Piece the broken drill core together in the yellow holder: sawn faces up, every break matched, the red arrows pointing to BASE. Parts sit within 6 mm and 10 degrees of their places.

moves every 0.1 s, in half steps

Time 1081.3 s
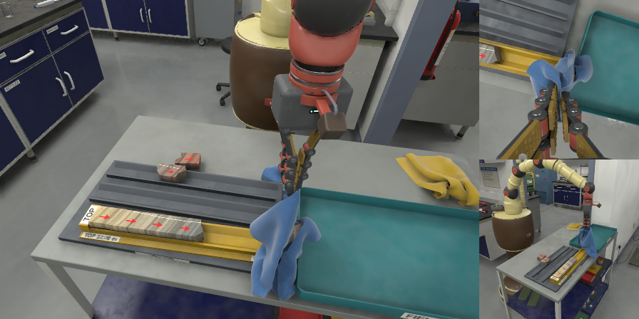C542 R525588336500600500599500514003e533476433

hold
R500484518
R504472537
R508460553
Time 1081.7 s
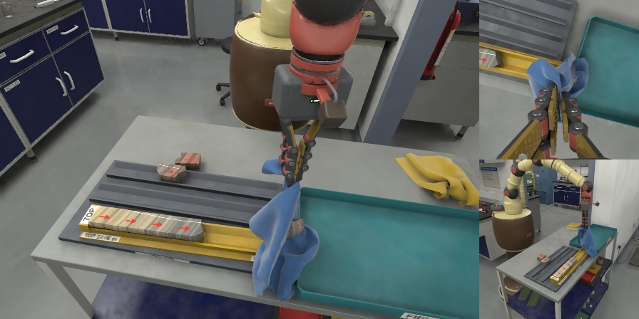C542 R525586341500600500599500514003e533473436

R509460564500498500500
R517472574500494500500
R525488583500490500500
R533496586502488501500
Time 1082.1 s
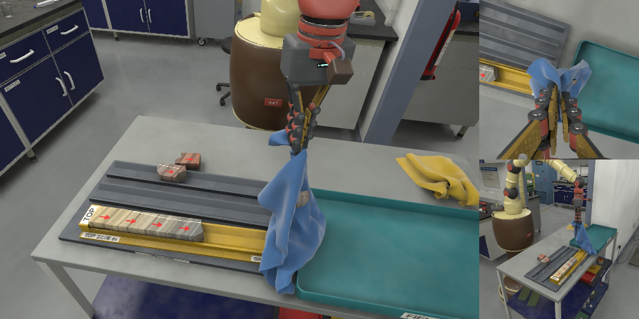C542 R530582356500600499598500519003e535462448

R536494586503486500500
R536496586503486500500
R533496586501486498500
R533500589501488498500
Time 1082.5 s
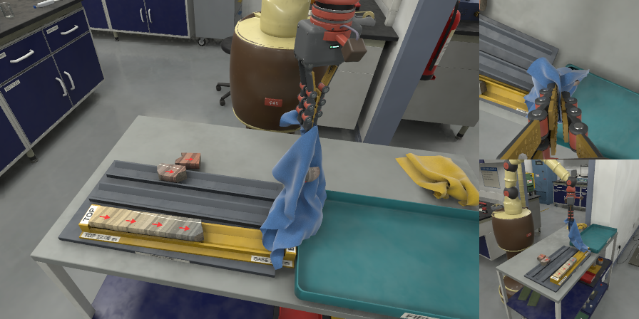C542 R538582374500600499596500529003e539454461

R534500588501488498500
R534502585502488501500
R532502581502490501500
R530506577501492498500
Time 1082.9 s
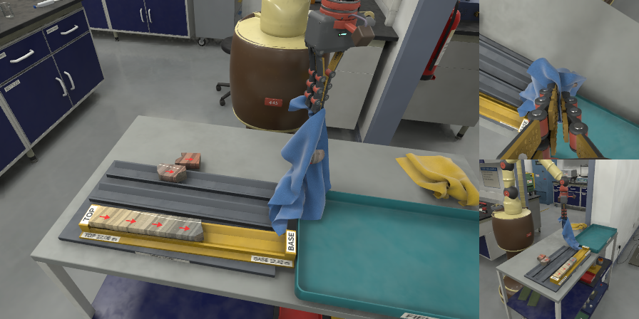C542 R545583391499600499593501536003e542449473

R530508571501492498500
R531510567501492498500
R532510562501494498500
R532510562501494498500
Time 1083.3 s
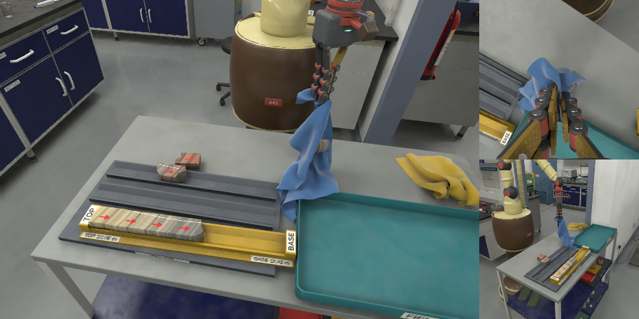C542 R551586403500600500592500540003e544446482

R527512561500494500500
R509516559500494500500
R488520552
R467520537501498498500
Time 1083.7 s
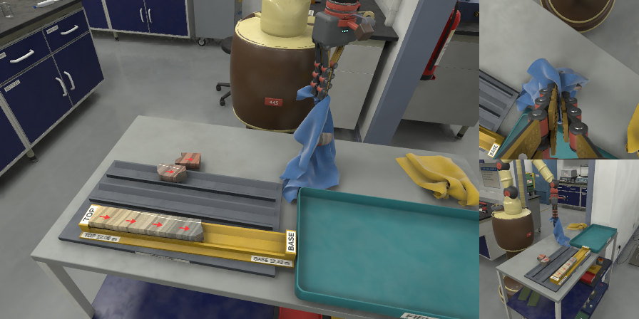C542 R553591416500600500590500543003e544445488

R452518520
R447516508
R448516504
R450512498
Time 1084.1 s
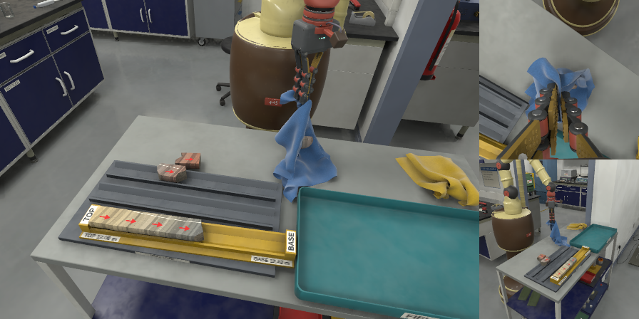C542 R542595417501600500590499544003e541446487

R452508492
R455506486
R456506485
R457504483
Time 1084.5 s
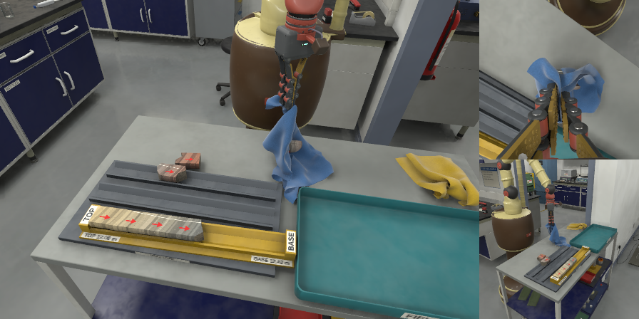C542 R533597414501600500590499544003e538448483

R457504483
R457504483
R457504483
R459508484
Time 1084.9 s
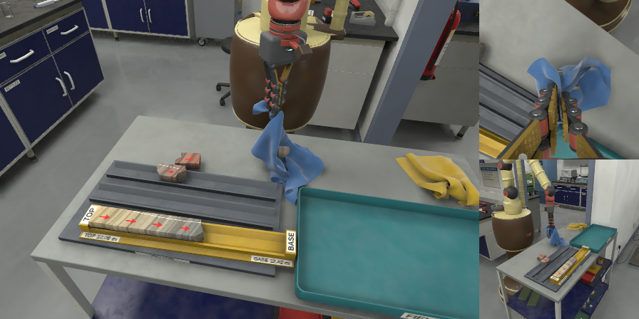C542 R525599410501600500590499544003e535450478

R465512486
R481520492
R498524499
R513528506
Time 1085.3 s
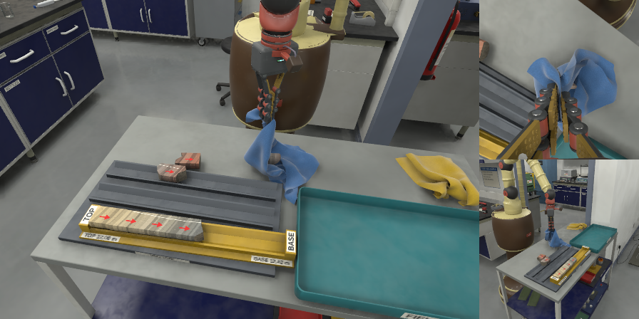C542 R522604408500600500590500544003e533453474

R521526506e505518484
R523524506
R525524507
R525522507
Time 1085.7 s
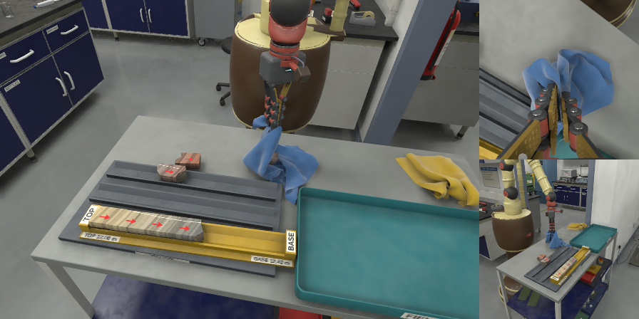C542 R527610409500600500590500544003e534456471

R525524510
R526522509
R526522509
R526520509
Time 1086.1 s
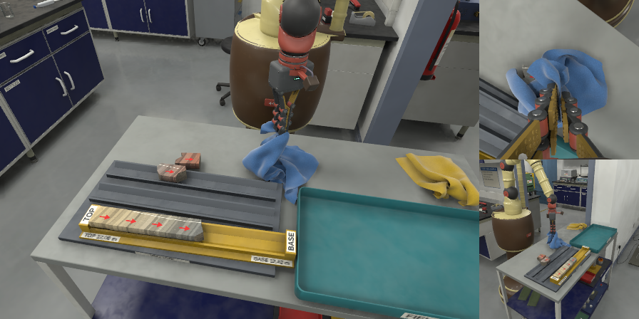C542 R533615410500600500590500544003e536458468

R524516509
R514508509
R503502505
hold
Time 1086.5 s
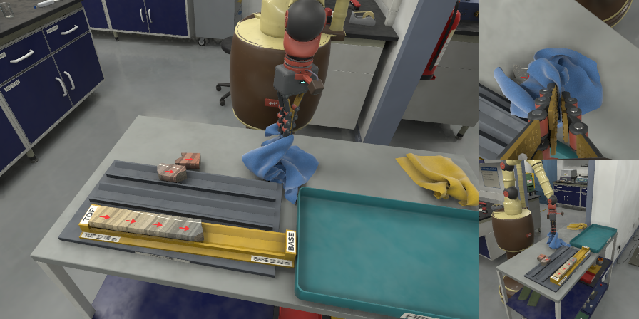C542 R535617411500600500590500544003e538459467

hold
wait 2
R500498500
hold
hold
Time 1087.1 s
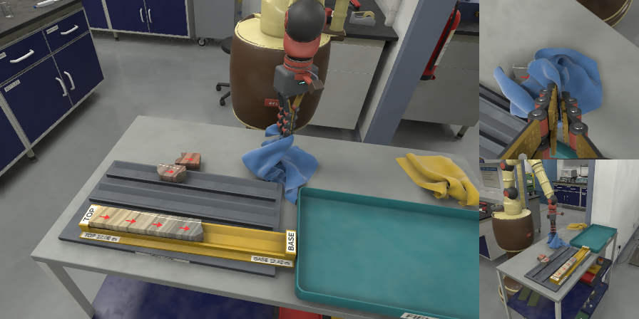C542 R535618411500600500590500544003e538459467

hold
R509506505
R521514509
R527518512
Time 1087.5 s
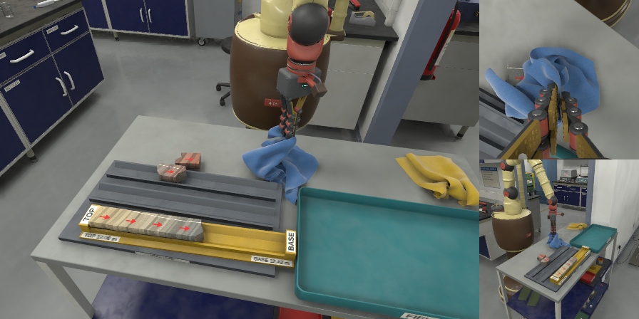C542 R538620412500600500590500544003e539460466

R524514512
R524514512
R525514510
R524514512
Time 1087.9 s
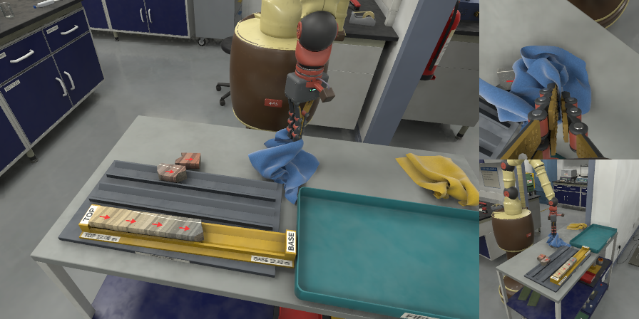C542 R544624414500600500590500544003e542462464

R522510511
R514506509
R503500505
hold
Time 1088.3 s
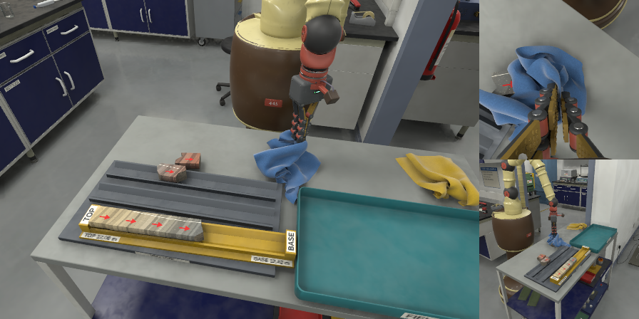C542 R546625415500600500590500544003e543463463

hold
hold
R505506504500502500500
R512518505500504500500
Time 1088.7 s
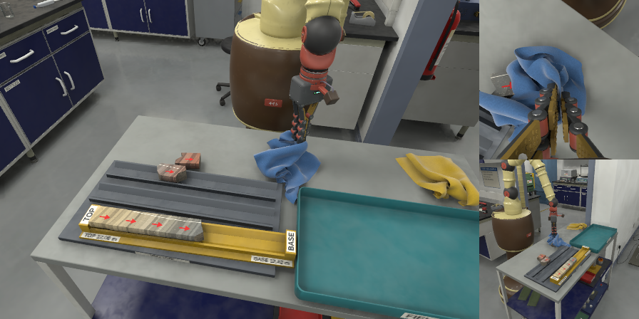C542 R547626415500600500590500543003e544463463

R515526504500506500500
R516526503498506499500
R515524504498506499500
R513524506500506500500
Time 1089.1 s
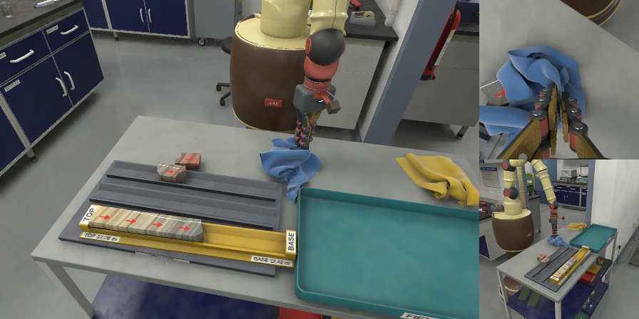C542 R550632415500600500592500539003e546467459

R512522505500506500500
R512520505498506499540
R506512505498502499540
R500502503500500500540
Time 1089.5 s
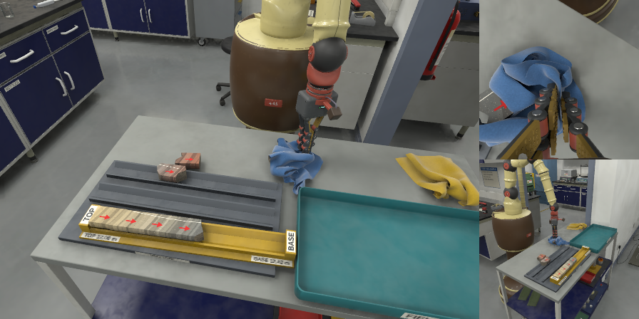C542 R552636416500600500593500536004e548470457

R499498502500500500540
R499498502498500499540
R499496502498500499539
hold
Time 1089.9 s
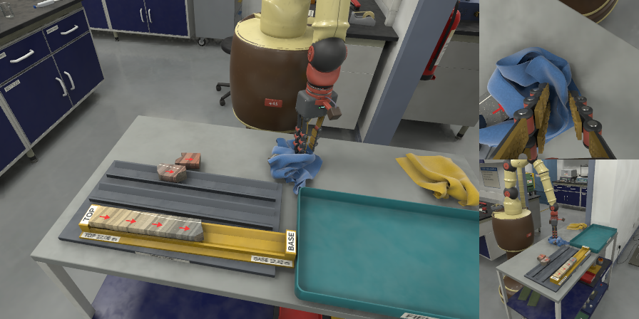C542 R552636416500600500593500536031e548470457

hold
hold
hold
hold
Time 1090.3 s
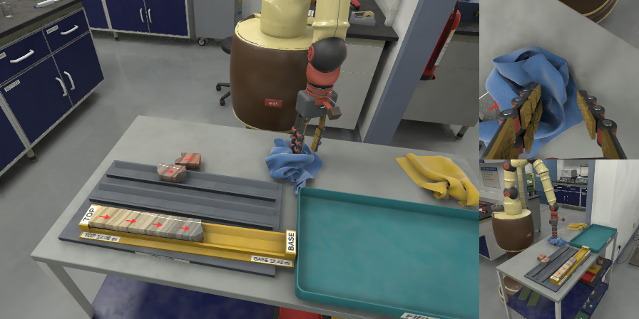C542 R552636416500600500593500536050e547470457

hold
R500482500500500500510
R500464500
R500450500
